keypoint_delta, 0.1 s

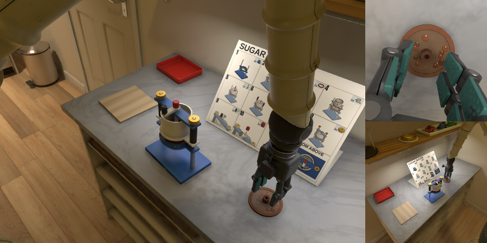R 223 621 453, 0 100 0, 64 0 -77, 44. Base. Camera 680, 0 65 76, 100 0 0

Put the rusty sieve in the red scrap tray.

R502511500 B500500500
